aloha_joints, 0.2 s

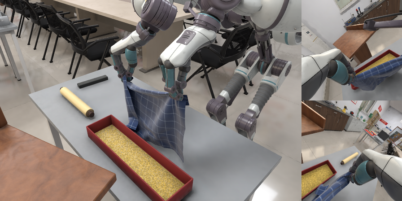R joints 145 14 -106 74 79 -104 119, 888 -41 985, 0 0 -100, 42 -91 0, 0, tips 20 51 153, 31 64 155, 5 61 155. L joints -31 137 77 87 80 -67 46, 910 220 1046, 0 0 -100, -100 1 0, 0, tips 19 -49 154, 29 -63 155, 5 -60 154. Torso joints 282. Base. Camera 1303 581 1363, -54 -64 -55, -76 65 -2
[-0.543, 2.390, 1.350, 1.511, 1.403, -1.172, 0.807, 0.00, 0.019, -0.049, 0.154, 0.029, -0.063, 0.155, 0.005, -0.060, 0.154, 2.533, 0.240, -1.850, 1.286, 1.380, -1.820, 2.077, 0.00, 0.020, 0.051, 0.153, 0.031, 0.064, 0.155, 0.005, 0.061, 0.155, 0.282, 0.000, 0.000, 0.000]

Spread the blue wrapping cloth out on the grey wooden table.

[-0.555, 2.371, 1.346, 1.512, 1.402, -1.154, 0.783, 0.00, 0.025, -0.081, 0.141, 0.028, -0.042, 0.145, 0.007, -0.052, 0.150, 2.526, 0.226, -1.849, 1.285, 1.377, -1.814, 2.075, 0.00, 0.024, 0.080, 0.141, 0.029, 0.044, 0.147, 0.007, 0.051, 0.149, 0.283, 0.000, 0.000, 0.000]
